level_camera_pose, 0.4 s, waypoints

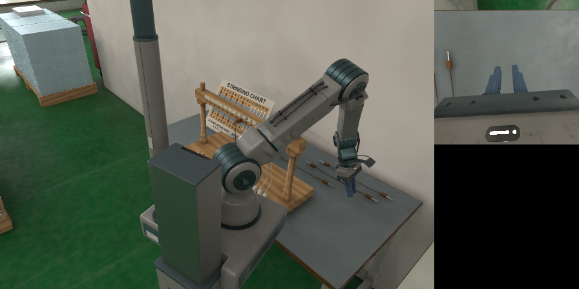R 523 832 923, 24 94 -24, -71 0 -70, 19. Base. Camera 977, 0 55 83, 100 0 0
R631708481524594476429500430019 B500500500

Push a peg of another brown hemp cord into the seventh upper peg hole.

R631708481524594475430500429019 B584500503
